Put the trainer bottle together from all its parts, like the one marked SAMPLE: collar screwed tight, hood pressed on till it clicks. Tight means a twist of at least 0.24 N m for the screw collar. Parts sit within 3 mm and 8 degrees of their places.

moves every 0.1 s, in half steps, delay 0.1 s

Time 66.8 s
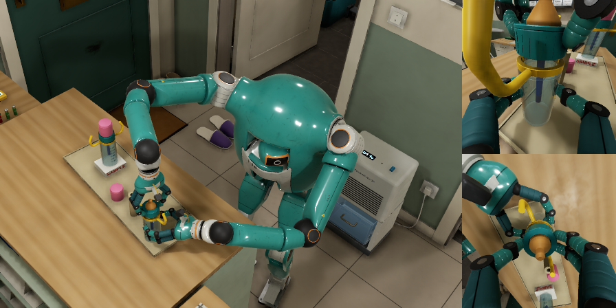C545 R459835525500600500408500462044t500469645i512531646m488531646e447785598 L461856525409526531532501595048t500533645i512468646m488467646e585860523

R502500501501602498500t500518495i500486497m500486497
R500500503500568500500t500506499i500495499m500495499
R502500501500528500500t500499500i500501500m500501500
R500500500500496500500t500498500i500502500m500502500
R500500500501474498500t500497500i500503500m500503500
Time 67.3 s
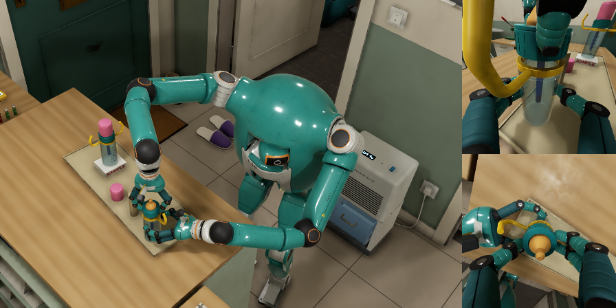C545 R459835525500600500402500520048t500467645i512533646m488532646e448783599 L461856525408526531532501595048t500533645i512468646m488467646e585860523

R500500500500440500500t500497500i500504500m500504500
R500500500500410500500t500494500i500506500m500505500e499504502
R499500502500398500500t500496500i500504500
R498498499499396502500
R498502499499394502500
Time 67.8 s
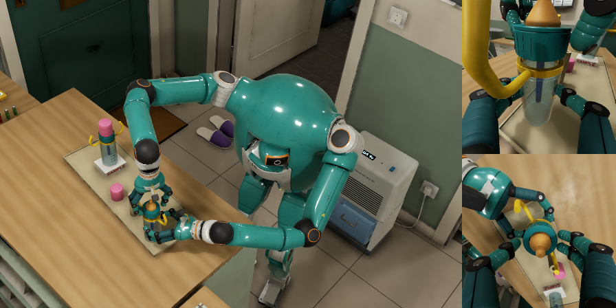C545 R459835525500600500416500445059t500461645i512538646m488537646e447785598 L461856525408526531532500595048t500533645i512468646m488467646e585859523

R498502499500394500500e499504502
R497500500500394500500
R497498500500394500500t500503500i500496500m500497500
R498502499500394500500t500505500m500496500
R500502497499400502500t500503500i500497500m500497500e500504497
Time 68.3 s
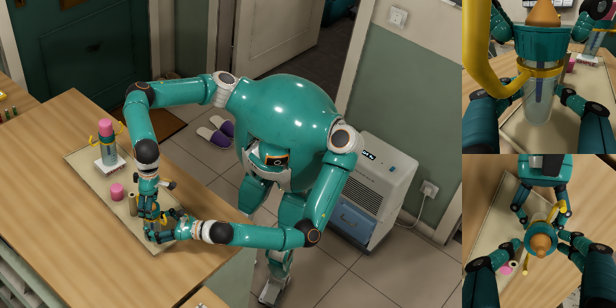C545 R459835525500600500489500401057t500463645i512537646m488536646e447787598 L461856525408526531532500595048t500533645i512468646m488467646e585860523

R500500497499432502500t500510500i500490500m500490500
R500498500500476500500t500502500i500498500m500499500
R500500500501534498500t500510498i500492499m500493499
R499502502500584500500t500519494i500485497m500486497
R499502502500608500500t500527490i500479494m500479494
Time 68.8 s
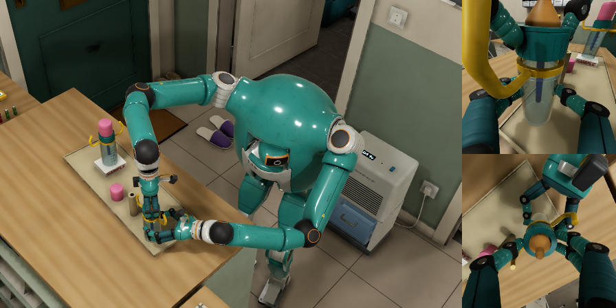C545 R459835525500600500499500400046t500469645i512533646m488532646e447788598 L461856525408526531532500595048t500533645i512468646m488467646e585860523

R500500500500614500500t500525491e503486503
R500500500501612498500t500527491i500477494m500478494
R500500500501612498500t500526491
R500500500501612498500
R502500501500614500500i500478495m500479495e503486503
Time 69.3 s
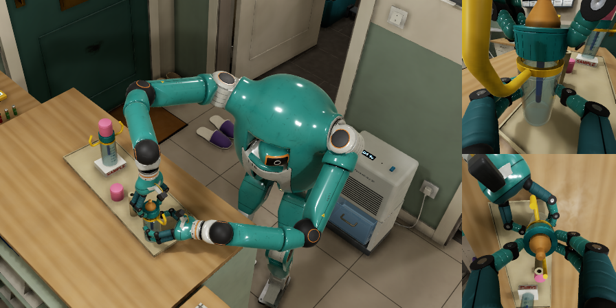C545 R459835525500600500419500442044t500470645i512532646m488531646e447786598 L461856525408526531532500595048t500533645i512468646m488467646e585860523

R502500501500614500500
R500500500501604498500t500525492
R500502500501566498500
Rt500524492i500479495m500480495
R500500500500504500500i500480495
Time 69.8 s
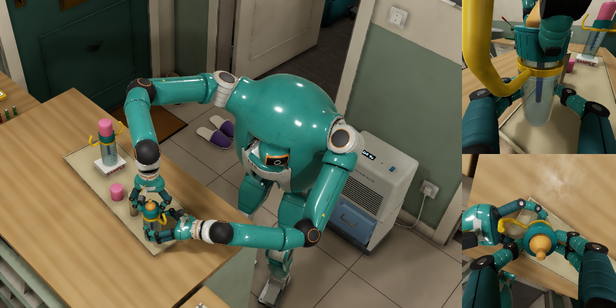C545 R459835525500600500402500519044t500470645i512532646m488530646e448784598 L461856525409526531532501595048t500533645i512468646m488467646e585859523

Rm500481495
hold
Rt500518495i500485497m500486497
R500500500500504500500t500506499i500495499m500495499
R500500500500506500500t500499500i500501500m500501500
R500500500500494500500t500498500i500502500m500502500
R499502502500474500500t500498500i500503500m500503500
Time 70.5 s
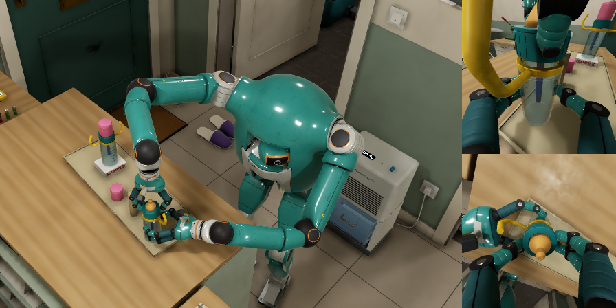C545 R459835525500600500402500521048t500467645i512533646m488532646e448783598 L461856525409526531532501595048t500533645i512468646m488467646e585859523

R499502502500442500500t500497500i500504500m500504500
R499500502500412500500t500494500i500505500m500505500e498504499
R500500500500396500500i500503500
R498500499500394500500
R498500499500394500500e498508499
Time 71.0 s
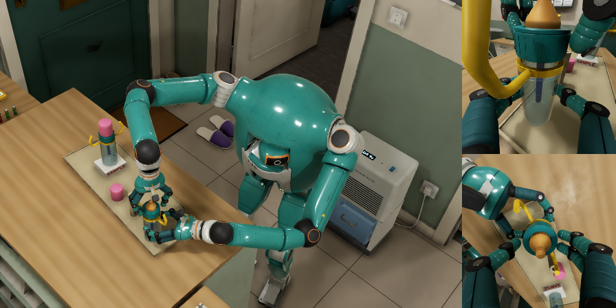C545 R459835525500600500411500454059t500461645i512538646m488537646e447785598 L461856525408526531532500595048t500533645i512468646m488467646e585860523

R498500499500396500500m500501500
R498500499499394502500
R498502499500394500500t500504500i500496500m500497500e499504502
R498500499500396500500t500506500m500496500
R498500499500402500500t500503500i500497500m500497500
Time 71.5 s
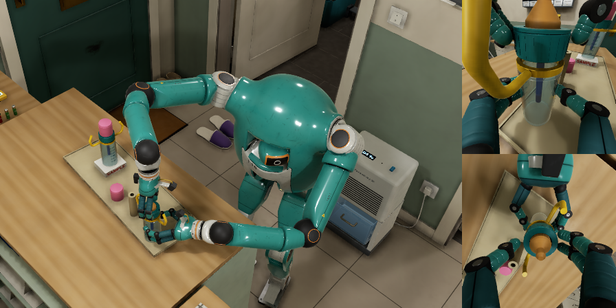C545 R459835525500600500489500401057t500462645i512536646m488536646e447787598 L461856525408526531532500595048t500533645i512468646m488467646e585860523

R498500499500432500500t500509500i500491500m500490500
Rt500502500i500498500m500498500
R500500500500534500500t500510498i500492499m500493499
R502502501500586500500t500519494i500485496m500486496e501490506
R500502503500608500500t500527491i500479494m500479494
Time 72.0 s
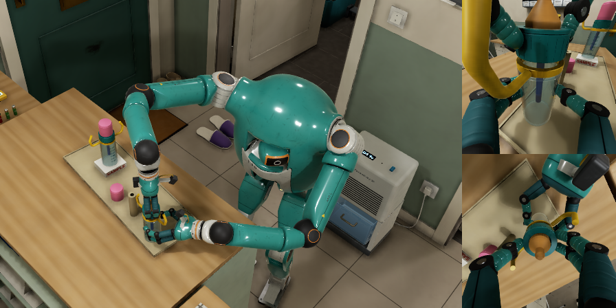C545 R459835525500600500509500400047t500468645i512533647m488532646e446788598 L461856525408526531532500595048t500533645i512468646m488467646e585860523

R500500500500612500500t500525492
R500500500501612498500t500527491i500476494m500478494
R500500500501612498500t500526491i500477494e503488503
R500500500500614500500
R500500500500612500500t500525492m500479495
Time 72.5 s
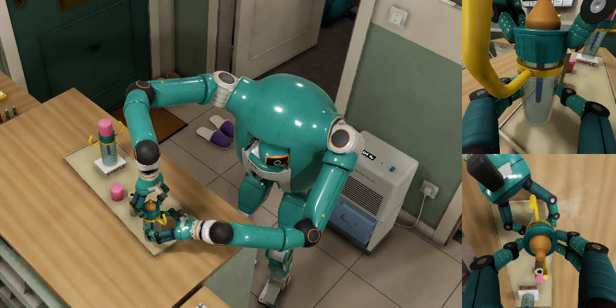C545 R459836525500600500419500442044t500470645i512532646m488531646e447786598 L461856525409526531532500595048t500533645i512468646m488467646e585859523

R500500500501612498500e503488503
R500500500501606498500
R500500500500566500500t500525492i500479495m500480495
R500500500500524500500
Rt500524492m500481495
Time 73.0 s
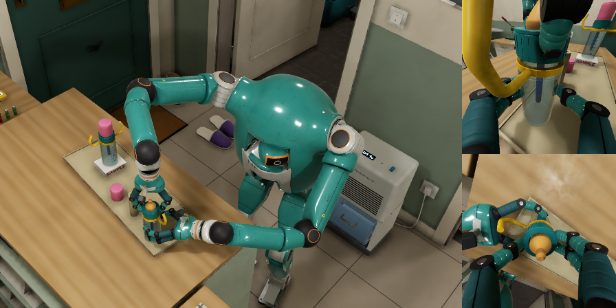C545 R459836525500600500402500519044t500469645i512531646m488530646e448783598 L461856525408526531532501595048t500533645i512468646m488467646e585860523

Ri500480495
R500500500500500500500t500518495i500485497m500486497
R499500502500504500500t500506499i500495499m500495499
R499500502500506500500t500499500i500501500m500501500
R500500500500494500500t500498500i500502500m500502500
R500500500500474500500t500498500i500503500m500503500
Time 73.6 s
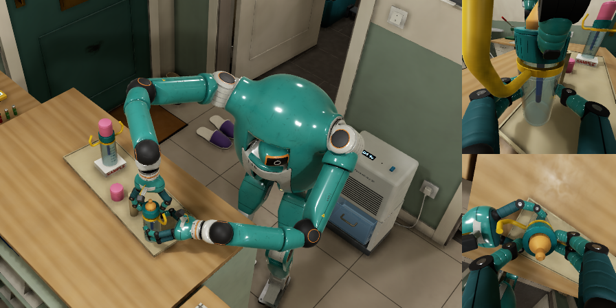C545 R459836525500600500402500521048t500467645i512533646m488532646e448783599 L461856525409526531532501595048t500533645i512468646m488467646e585860523

R500502500500442500500t500497500i500504500m500504500
R500500500500412500500t500494500i500505500m500505500
R500500500500398500500t500495500e498508499
R498500499499394502500i500502500m500503500
R497502500499394502500e497506500
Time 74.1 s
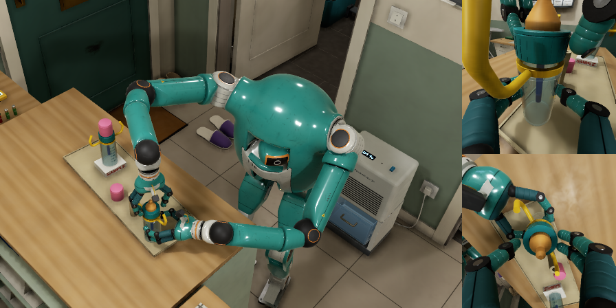C545 R459835525500600500416500445059t500461645i512538646m488537646e447786598 L461856525408526531532500595048t500533645i512468646m488467646e585859523

R497502500500394500500
R498498499500396500500
R498500499500396500500t500504500i500496500m500497500e500506497
R498502499500394500500t500506500m500496500
R498500499500400500500t500503500i500497500m500497500
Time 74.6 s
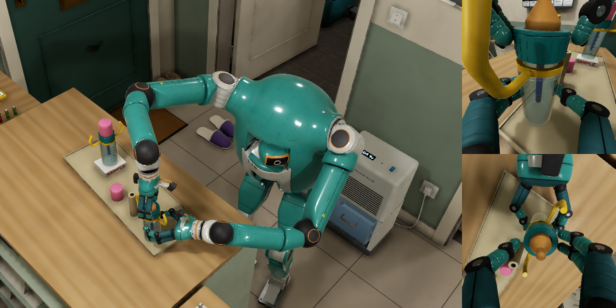C545 R459836525500600500498500400055t500464645i512536646m488536646e446788598 L461856525408526531532500595048t500533645i512468646m488467646e585860523

R500500497500432500500t500509500i500490500m500490500
Rt500502500i500498500m500498500
R500502500500534500500t500510498i500492499m500493499e501490506
R500502503500586500500t500520494i500485496m500486497
R500502503500608500500t500527490i500479494m500480494
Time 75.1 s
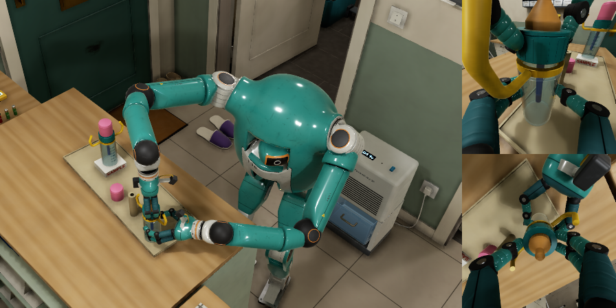C545 R459836525500600500509500400047t500468645i512532647m488532646e447788598 L461856525408526531532500595048t500533645i512468646m488467646e585860523

R500500500500612500500t500526491
R500500500501614498500t500527491i500477494m500478494e503490500
R500500500501612498500
R500500500501612498500t500526491
R500500500500612500500e503490500
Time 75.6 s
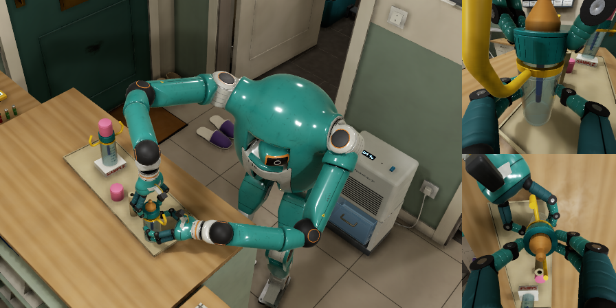C545 R459836525500600500419500442044t500470645i512532646m488531646e447786598 L461856525408526531532500595048t500533645i512468646m488467646e585860523

R500500500500614500500
R500500500501606498500
R500500500501566498500e503492500
R500500500500524500500t500525492i500478495m500480495
hold
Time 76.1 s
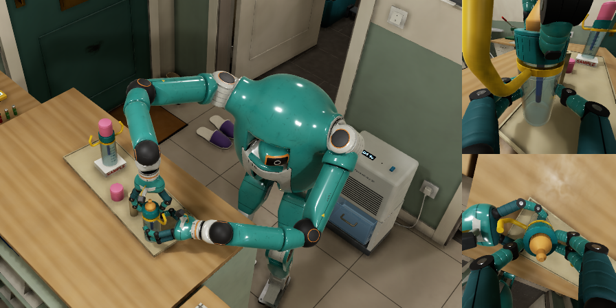C545 R459836525500600500402500519044t500470645i512532646m488531646e447784598 L461856525408526531532500595048t500533645i512468646m488467646e585859523

hold
R500500500500504500500t500519495i500484497m500485497
Rt500507499i500494499m500495499
R500500500501494498500t500499500i500501500m500501500
R500500500501476498500t500498500i500502500m500502500
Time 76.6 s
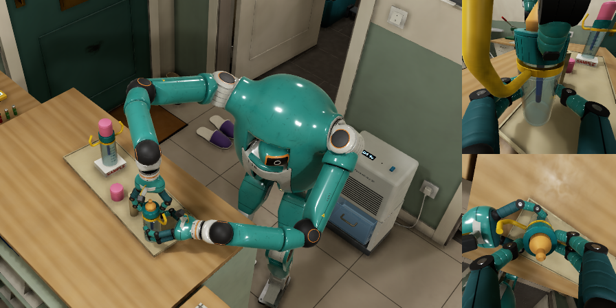C545 R460836525500600500402500521046t500468645i512532647m488531646e447784599 L461856525409526531532501595048t500533645i512468646m488467646e585860523

R499502502500442500500t500498500i500503500m500503500
R499502502499410502500t500497500i500504500m500505500e497506500
R498500499499396502500t500495500i500505500m500505500
R498498499500394500500t500495500i500503500
R500502500500394500500e497508500
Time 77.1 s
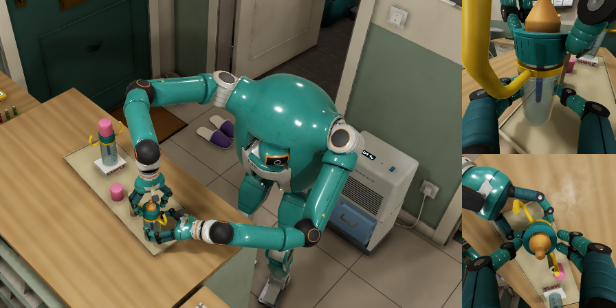C545 R459836525500600500411500454056t500463645i512537647m488536646e447785598 L461856525408526531532500595048t500533645i512468646m488467646e585859523

R498500499500394500500
R497500500499394502500
R498500499499394502500t500504500i500496500m500497500e498506499
R498502499500394500500t500506500m500496500
R500500497500402500500t500503500i500497500m500497500
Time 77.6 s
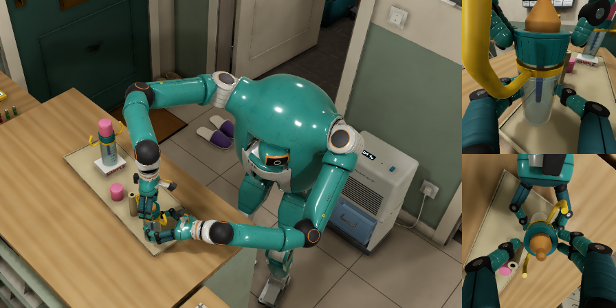C545 R459836525500600500489500401057t500463645i512536647m488536646e446788598 L461856525408526531532500595048t500533645i512468646m488467646e585860523

R498502499500432500500t500509500i500490500m500490500
Rt500502500i500498500m500498500
R500500500500534500500t500510498i500492499m500493499e502492501
R502500501500586500500t500520494i500485496m500486497
R499502502500608500500t500527490i500479494m500479494
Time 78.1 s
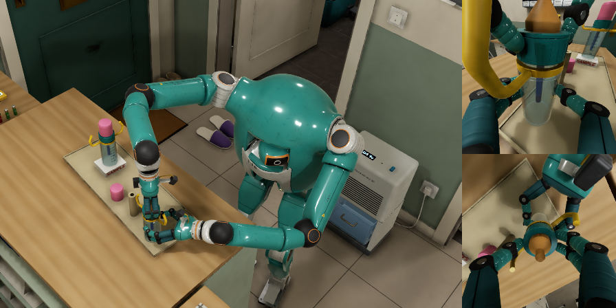C545 R459836525500600500499500400046t500469645i512532647m488532646e446788598 L461856525408526531532500595048t500533645i512468646m488467646e585859523

R499500502501612498500t500526491e502492501
R500500500501612498500t500527491i500477494m500477494
R500500500501614498500i500478494e504484501
R502500501501612498500t500526491
R500500500500612500500m500478494
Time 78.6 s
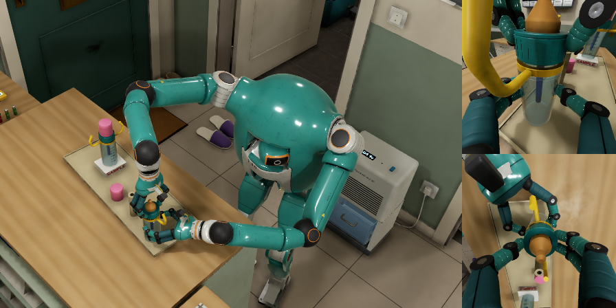C545 R459836525500600500419500441045t500470645i512531646m488532646e447786598 L461856525408526531532500595048t500533645i512468646m488467646e585859523

R500500500501614498500
R500500500501606498500
R500500500500566500500t500525492i500479495m500479495
R500500500500524500500
hold
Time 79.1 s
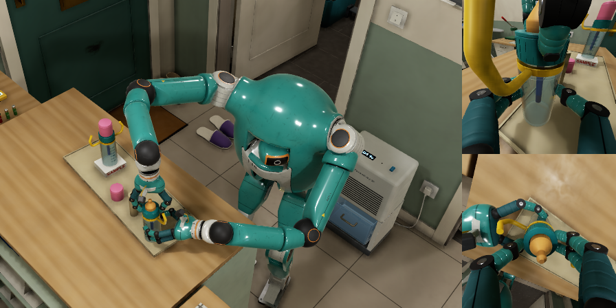C545 R459836525500600500402500519045t500470645i512531646m488532646e447785598 L461856525409526531532501595048t500533645i512468646m488467646e585859523

hold
R500500500502502501500t500519495i500485497m500484497
R502500501500504500500t500507499i500495499m500495499
R502500501500494500500t500499500i500501500m500501500e502492501
R499502502500474500500t500498500i500502500m500502500
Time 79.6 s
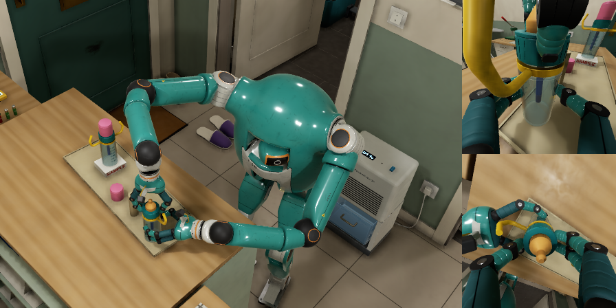C545 R460836525500600500402500520047t500468645i512532647m488532646e447784598 L461856525409526531532501595048t500533645i512468646m488467646e585860523

R499502502500440500500t500497500i500503500m500503500
R499500502500410500500t500497500i500504500m500504500
R498500499500398500500t500495500i500505500m500504500
R498500499500394500500m500503500e498508499
R498502499500394500500i500502500
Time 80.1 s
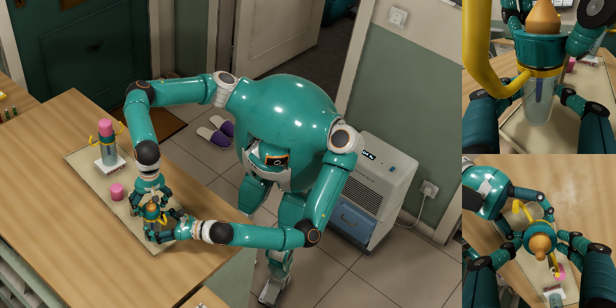C545 R459836525500600500411500454056t500463645i512537647m488536646e447786598 L461856525408526531532500595048t500533645i512468646m488467646e585860523

R498500499500394500500e500502500
R498500499500394500500
R498500499499394502500t500503500i500496500m500497500
R498502499499394502500t500505500m500496500
R498500499500400500500t500503500i500497500m500497500e500506497
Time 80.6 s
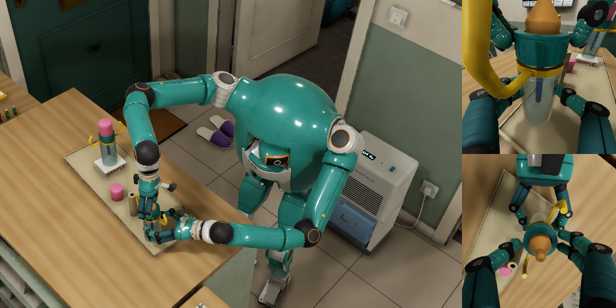C545 R459836525500600500489500401057t500463645i512537647m488536646e446788598 L461856525408526531532500595048t500533645i512468646m488467646e585860523

R498500499500432500500t500510500i500490500m500490500
R500500500t500502500i500498500m500498500
R500502500500534500500t500510498i500493499m500493499
R502502501501586498500t500519494i500485496m500485496
R500502500501610498500t500526491i500479494m500478494e503490500
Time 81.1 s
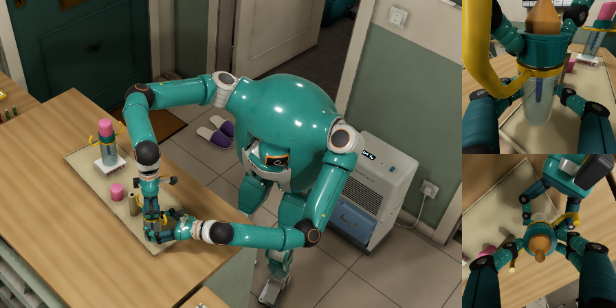C545 R459836525500600500498500400046t500469645i512532646m488532646e446789598 L461856525408526531532500595048t500533645i512468646m488467646e585860523

R499500502500610500500
R499500502500612500500t500527491i500478494m500477494
R500500500501612498500t500526491e502490504
R500500500501614498500
R500500500500612500500i500479495m500478495
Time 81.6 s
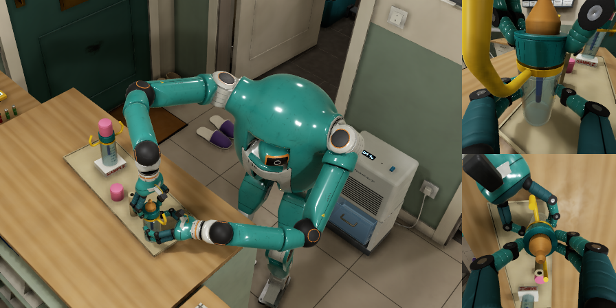C545 R459837525500600500419500441044t500470645i512531646m488531646e447786598 L461856525408526531532500595048t500533645i512468646m488467646e585860523

R500500500500614500500
R500500500501606498500t500519495i500484497m500484497e504486501
R500502500501570498500t500507499i500495499m500494499
R500500500500528500500t500499500i500501500m500501500
R502502501500498500500t500498500i500502500m500502500
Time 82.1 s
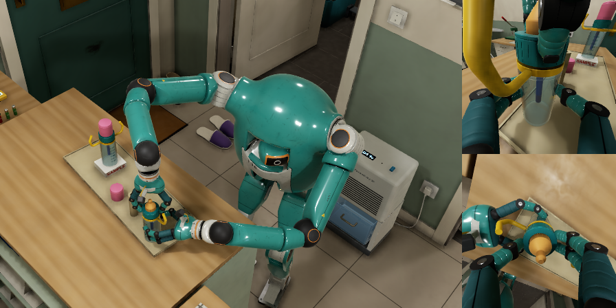C545 R459837525500600500402500521046t500469645i512531646m488532646e447784599 L461856525409526531532501595048t500533645i512468646m488467646e585859523

R500502500500474500500t500498500i500503500m500503500
R499500502500440500500t500497500i500504500m500504500
R499500502500408500500t500494500i500505500m500504500
R498500499499394502500e498506499
R498500499499392502500t500501500i500499500m500499500
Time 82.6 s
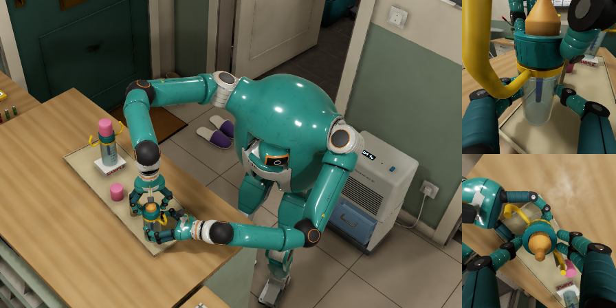C545 R459837525500600500408500462058t500462645i512537646m488537646e447786598 L461856525408526531532500595048t500533645i512468646m488467646e585860523

R498500499500390500500t500507500i500495500m500496500
R498502499500396500500t500503500i500497500m500497500
R498500499500430500500t500509500i500490500m500490500
Rt500504500i500497500m500497500
R500500500500530500500t500515497i500489498m500490498e502492501
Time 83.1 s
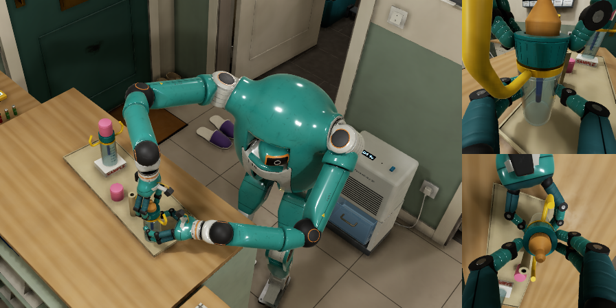C545 R459837525500600500455500411047t500468645i512533647m488532647e446788598 L461856525408526531532500595048t500533645i512468646m488467646e585859523

R502502501500578500500t500524492i500481495m500483495
R502502501500602500500t500526490i500479494m500480494
R500500500501598498500t500526490i500477494m500479494e504488498
R498500499501560498500t500525492i500478495m500480495
R498500499500522500500t500524492
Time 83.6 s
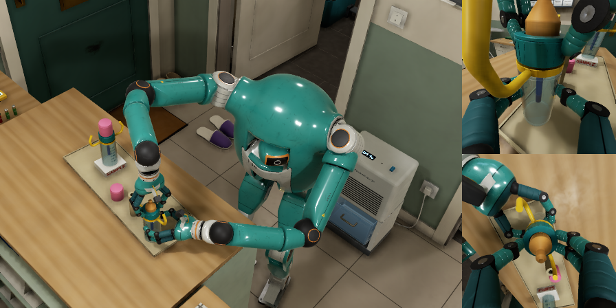C545 R459837525500600500408500460044t500470645i512532646m488531646e447786598 L461856525408526531532500595048t500533645i512468646m488467646e585859523

R500500500i500479495m500481495
hold
R500500500500504500500t500523493i500480495m500482496
R500500500500526500500
R500500500500544500500
